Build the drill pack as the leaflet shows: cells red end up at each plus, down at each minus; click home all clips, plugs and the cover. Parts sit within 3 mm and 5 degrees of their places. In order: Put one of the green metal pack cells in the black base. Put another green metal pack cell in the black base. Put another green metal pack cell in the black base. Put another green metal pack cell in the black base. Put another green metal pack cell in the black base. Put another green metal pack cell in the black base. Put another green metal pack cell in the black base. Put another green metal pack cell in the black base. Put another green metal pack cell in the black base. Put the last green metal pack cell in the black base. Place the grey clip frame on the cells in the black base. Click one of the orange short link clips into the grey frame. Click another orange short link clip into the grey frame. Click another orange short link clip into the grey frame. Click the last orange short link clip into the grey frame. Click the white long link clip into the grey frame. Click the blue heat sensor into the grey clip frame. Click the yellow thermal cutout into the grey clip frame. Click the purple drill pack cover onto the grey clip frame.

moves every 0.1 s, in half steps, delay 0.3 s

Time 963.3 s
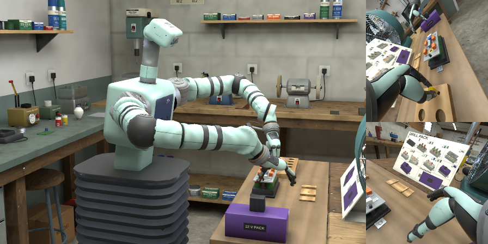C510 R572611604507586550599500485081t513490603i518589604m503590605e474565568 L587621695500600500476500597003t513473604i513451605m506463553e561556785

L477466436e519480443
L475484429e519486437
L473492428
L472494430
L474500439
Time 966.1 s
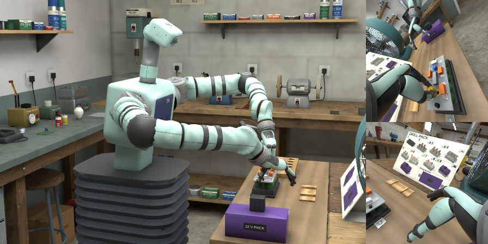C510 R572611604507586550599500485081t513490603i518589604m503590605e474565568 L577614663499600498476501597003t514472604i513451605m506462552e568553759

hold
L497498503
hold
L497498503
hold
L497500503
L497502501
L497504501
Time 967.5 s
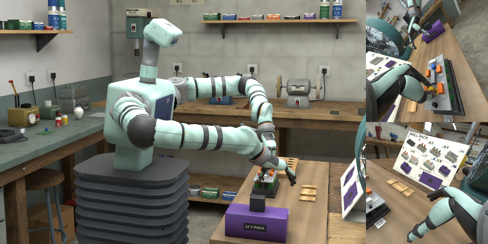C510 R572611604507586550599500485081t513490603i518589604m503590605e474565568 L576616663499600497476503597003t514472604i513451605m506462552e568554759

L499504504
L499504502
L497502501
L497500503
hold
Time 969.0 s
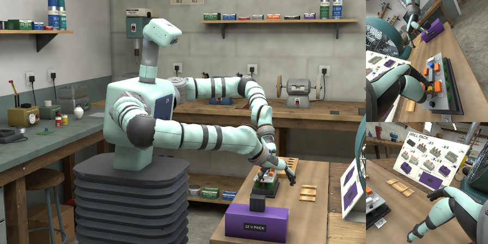C510 R572611604507586550599500485081t513490603i518589604m503590605e474565568 L577619664499600497476503597002t513472604i514452606m506462553e568556759

L497502501
L499500502
L499498502
L499494502
L499492502
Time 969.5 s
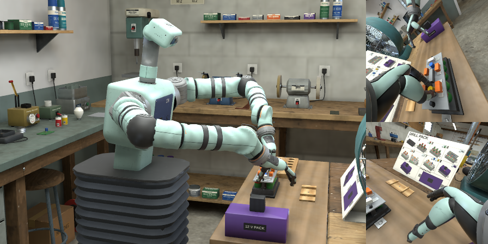C510 R572612604507586550599500485081t513490603i518589604m503590605e474565568 L577619664499600497476503597003t513472604i515452606m506462553e568556759

Lt503482494i501517493m500500499
Lt502488496i500511496
L497496503t502490497i500509497
hold
Li502510496
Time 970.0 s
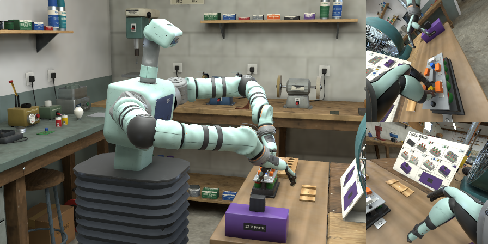C510 R572611604507586550599500485081t513490603i518589604m503590605e474565568 L577618663498600497476503597003t513472604i513452606m506462553e568556759

Lt502489497i502511496
L497502501i502512496
Lt502488496
L499500504t502487496
Lt502486495i502513495
Lt502485495i502515494
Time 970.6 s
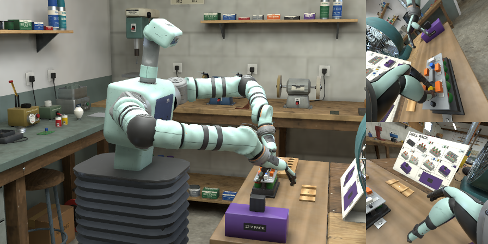C510 R572611604507586550599500485081t513490603i518589604m503590605e474565568 L577618663499600497476503597003t514472604i513451606m506462552e568556759

Lt502483494i503517493
Lt502490497i502510497
Lt500498500i500502500
L498500506t500501500i500499500
Lt500502500i500499500
Lt500502500i500498500
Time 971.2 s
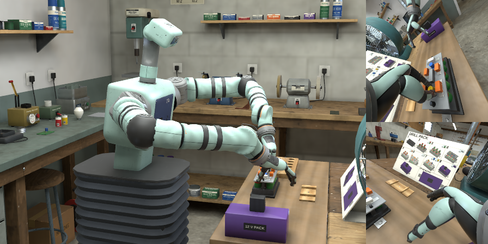C510 R572611604507586550599500485081t513490603i518589604m503590605e474565568 L577619664499600497476503597003t514472604i513451606m506462552e568556759

Lt500503500
Li499497499
Lt500501500
Li499497499
Lt500499500
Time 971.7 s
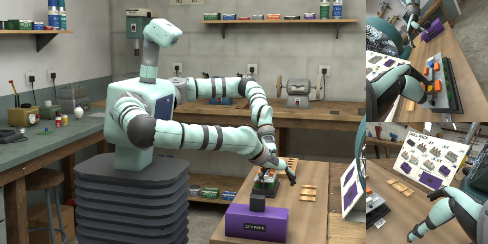C510 R572611604507586550599500485081t513490603i518589604m503590605e474565568 L577619664499600497476503597007t514475604i513448606m506462552e568556759

L497496501
hold
hold
L497496501
hold
Li500500501
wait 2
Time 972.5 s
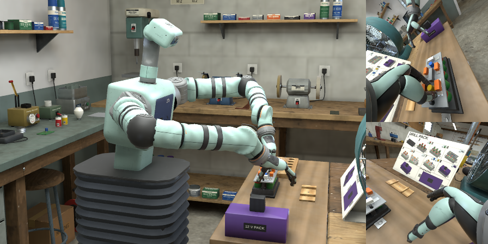C510 R572611604507586550599500485081t513490603i518589604m503590605e474565568 L577619664499600497476503597009t514475604i513446605m506462552e568556759

L497490501
L497482501
L497474501m500500501
L500468506i500500499m500500502
L509466524t499501500m500501506
L520470542498500499500m500503506
L526486550488500498500m500501506e492502556
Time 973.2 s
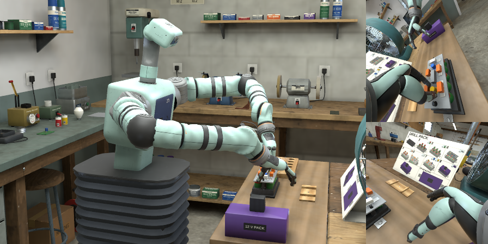C510 R572611604507586550599500485081t513490603i518589604m503590605e474565568 L577616664499600497476503597009t514475604i513445606m506462552e568554760

L525502552477500494500
L525508552471500493500m499499503
L524508550471500493500i500501500
L522510549471500491500m500500502
L522512549471500491500
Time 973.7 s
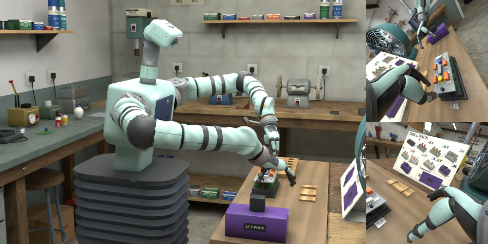C510 R572612604507586550599500485081t513490603i518589604m503590605e474565567 L582611674501599488476512596009t513476604i513445605m506464560e566554773

L522512547471500493500
L521510545473500493500
L514506528483498494500
L503502509
hold
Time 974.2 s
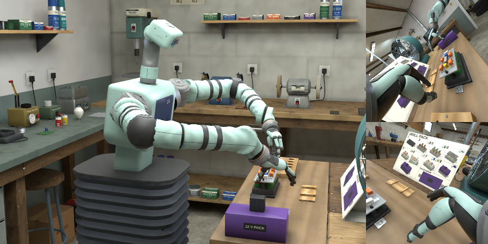C510 R572611604507586550599500485081t513490603i518589604m503590605e474565567 L589614686509592461479540589008t513476604i513446605m506464562e559562791

hold
hold
hold
L496498499
hold
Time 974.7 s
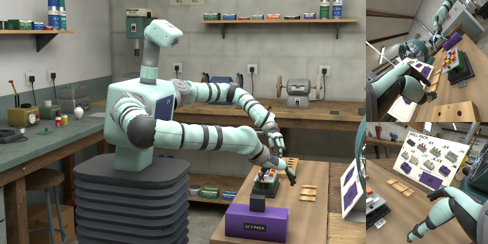C510 R572611604507586550599500485081t513490603i518589604m503590605e474565567 L591615690511588454479547586008t513476604i513446605m506464562e556567795

hold
hold
R492486491496508501500
R485476480491516501500
R482472477489518503500
R484472478489518503500t500501500
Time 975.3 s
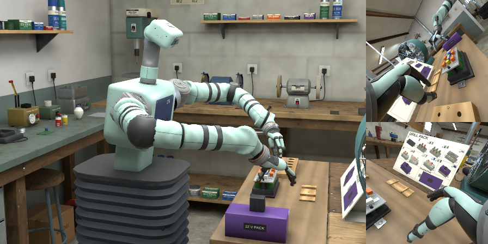C510 R572611604507586550599500485081t513490603i518589604m503590605e474565567 L591615689511588454479547586008t513476604i513446605m506464562e556567795

R486480479490522505500t500505501i500497501m500498500
R486488479493528508500t500502501i500498501
R486490479495530509500m500498500
R487492481496530507500t500500501i500498500m500497500
R487492481494530506500m500498500
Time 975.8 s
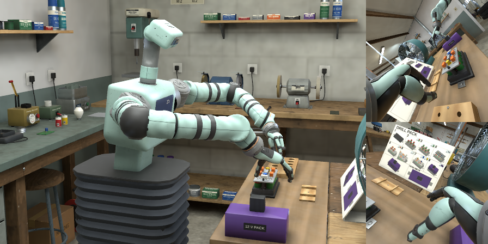C510 R569606597513591540595501468081t513491604i518589604m503589605e469558567 L591615689511588454479547586008t513476604i513446605m506464562e556567795

R486492479493528508500t500502500i500499500m500498500
R486492479495528509500t500504501
R488490479495530509500t500510502i500498500m500497500
R487492481493530508500t500502500i500501499
R487492481493528508500t500505501i500501500m500496500
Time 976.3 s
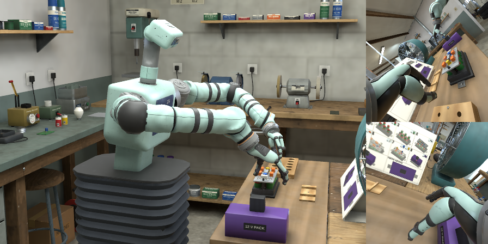C510 R566605591516594531582505442079t513493604i518582606m503586605e468555567 L591615689511588454479547586008t513476604i513446605m506464562e556567795

R487492481495528509500t500497499i500507498m500498500
R488492479495530509500t500500499i500504498m500497500
R488494479493530508500t500499499
R488492479494530506500t500501499i500501499m500497500
R488492479494528506500i500502499
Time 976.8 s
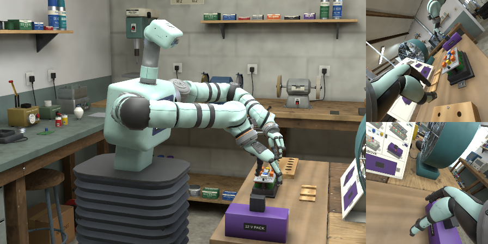C510 R563603585516596523564507423070t513498605i517580607m503582605e470552567 L591615689511588454479547586008t513476604i513446605m506464562e556567795

R488492479495528509500t500503500i500500498m500497500
R488490479495530509500t500503500i500503499m500499500
R487492481493530508500t500511501i501500500m500496500
R487494481493530508500t500502500i501503499m500498500
R488492479495528509500t500501500i500498499m500497500
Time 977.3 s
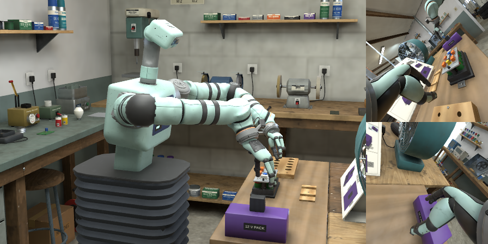C510 R559602578514598513536507407067t513500605i517580607m504579605e474551568 L591615689511588454479547586008t513476604i513446605m506464562e556567795

R488492479495528509500i500495499
R488492479493530508500t500504500i499500500m500497500
R490492480493530508500t501515499i500495501m500494499e528482511
R490494480496528507500t500501500i500497500m500499500e527478513
R489498477498526508500i500498499
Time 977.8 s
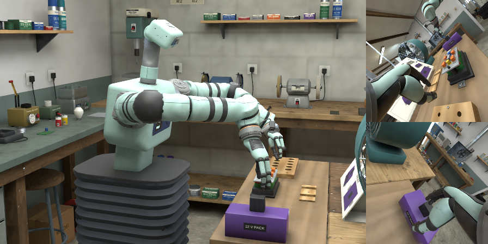C510 R556601571509600505508504400060t513504605i518579606m504575605e479548570 L591615689511588454479547586008t513476604i513446605m506464562e556567795

R487504477498526506500i500500499
R487508477499524504500t500499500i500502500m500500501e517494506
R489510477501522504500t500498500i500498500m500501500
R491522482
R494532487500504500500
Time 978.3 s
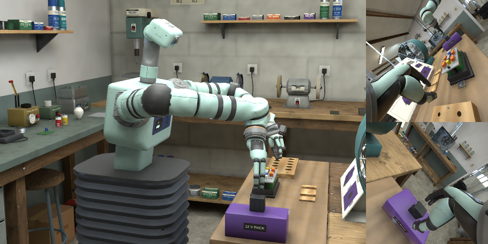C510 R553601565502600500481500402055t513507605i517576605m504573605e484545573 L591615689511588454479547586008t513476604i513446605m506464562e556567795

R496532494
R496528499
R497526501m500499500
R497524501
R497514501
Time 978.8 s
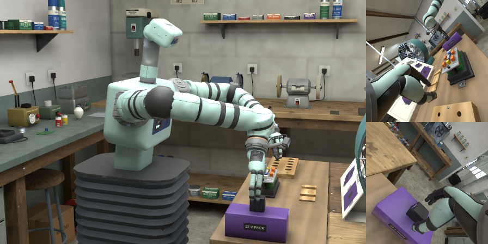C510 R552607560500600500471500404056t513505605i517574605m504574605e486547573 L591615689511588454479547586008t513476604i513446605m506464562e556567794

hold
hold
hold
hold
hold
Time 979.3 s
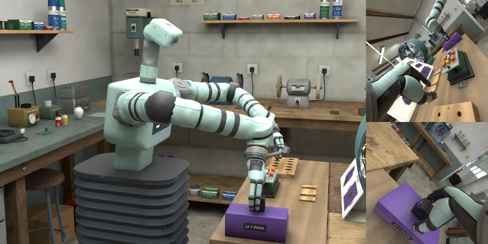C510 R551613560500600500471500404056t513505605i517574605m504573605e486550573 L591615689511588454479547586008t513476604i513446605m506464562e556567794

R498498499
hold
R498496499
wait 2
R499500502i500497500m500497500
R502504501t500502500i500495500m500495500
Rm500495500
Ri500495500m500495500
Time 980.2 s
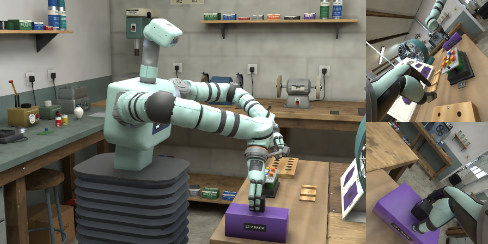C510 R552613560500600500471500404056t513505605i517574605m504573605e486550573 L591615689511588454479547586008t513476604i513446605m506464562e556567794

Rt500503500i500495500m500495500
Ri500495500m500495500
Ri500495500m500495500
Rt500503500i500495500m500495500
Ri500495500m500495500
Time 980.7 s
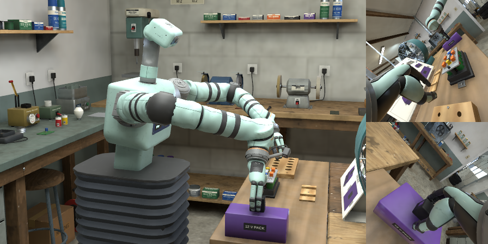C510 R552614560500600500471500404046t513508605i517566605m504566605e487550573 L591615689511588454479547586008t513476604i513446605m506464562e556567794

Rt500504500i500495500m500495500
Rt500505500i500495500m500495500
Ri500495500m500495500
Rt500505500i500495500m499500500
Rt500506500i500494500m500501500
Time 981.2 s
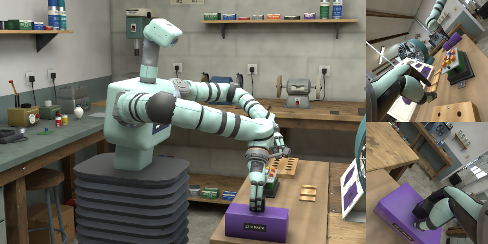C510 R552614560500600500471500404035t513511605i517559605m504559605e487550573 L591615689511588454479547586008t513476604i513446605m506464562e556567794

Rt500506500i500494500m500502500
Rt500502500i500498500m500499500
Rt501511497i500493497m500496498
Rt502521494i500486495m500492498
Rt502529490i499481492m500491497
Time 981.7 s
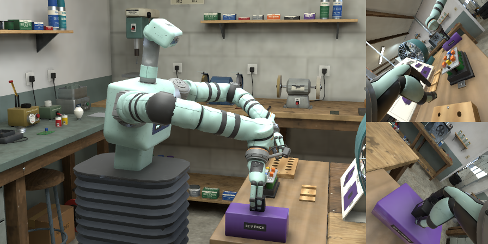C510 R552614560500600500471500404027t513517605i517554606m503558605e487550573 L591615689511588454479547586008t513476604i513446605m506464562e556567794

Rt502527491
Rt502527491i499480492m501491497
hold
hold
hold
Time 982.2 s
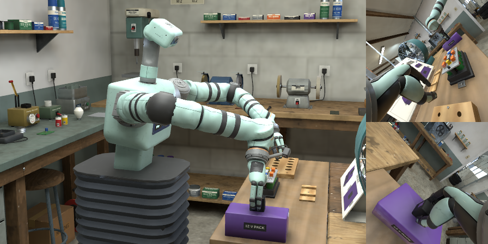C510 R552614560500600500471500404022t512519604i516554605m503555605e487550573 L591615689511588454479547586008t513476604i513446605m506464562e556567794

R497490501
R497482501
R497472501t504528490
R499462504500498500500
R499450508500490500500
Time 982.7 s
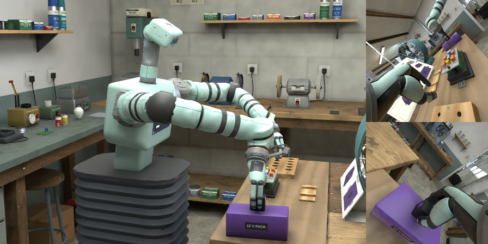C510 R552613560500600500471500404022t512519605i518553605m504554605e487550573 L591615689511588454479547586008t513476604i513446605m506464562e556567794

R501442517500482500500
R504440533500476500500
R508444547500472500500
R510458558500468500500
R514474568500466500500
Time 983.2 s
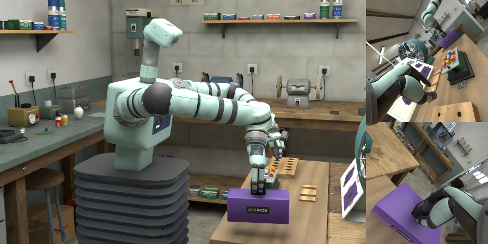C510 R553602563501600500480500402022t513519605i518553605m504554605e484544573 L591615689511588454479547586008t513476604i513446605m506464562e556567795

R515480570500466500500
R513484570500468500500
R514488568502468501500
R516494568502468501500
R516496568500470500500
